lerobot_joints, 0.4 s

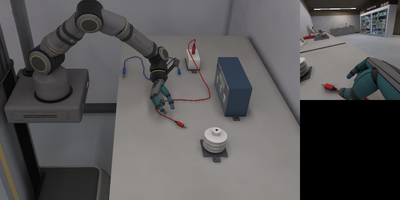R joints 22 39 31 102 100 -83 21, 503 -162 43, 53 -56 -64, -72 -69 0, 15, tips 12 20 104, 13 59 106, 6 36 62. Torso joints 492. Base. Camera 400 -1122 791, 3 80 -59, 100 -3 1
{"j1.pos": 22.4, "j2.pos": 39.4, "j3.pos": 30.9, "j4.pos": 102.0, "j5.pos": 99.8, "j6.pos": -83.3, "j7.pos": 21.2, "grip.pos": 19, "thumb_x.pos": 12.3, "thumb_y.pos": 19.6, "thumb_z.pos": 104.3, "index_x.pos": 12.8, "index_y.pos": 58.9, "index_z.pos": 105.6, "middle_x.pos": 5.5, "middle_y.pos": 36.1, "middle_z.pos": 61.7, "t1.pos": 491.6, "forward.pos": 0.0, "left.pos": 0.0, "turn_left.pos": 0.0}

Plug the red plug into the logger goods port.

{"j1.pos": 22.6, "j2.pos": 46.1, "j3.pos": 27.9, "j4.pos": 92.9, "j5.pos": 96.5, "j6.pos": -81.1, "j7.pos": 17.6, "grip.pos": 19, "thumb_x.pos": 12.4, "thumb_y.pos": 19.9, "thumb_z.pos": 104.0, "index_x.pos": 12.8, "index_y.pos": 58.7, "index_z.pos": 105.6, "middle_x.pos": 5.5, "middle_y.pos": 36.4, "middle_z.pos": 61.1, "t1.pos": 491.6, "forward.pos": 0.0, "left.pos": 0.0, "turn_left.pos": 0.0}
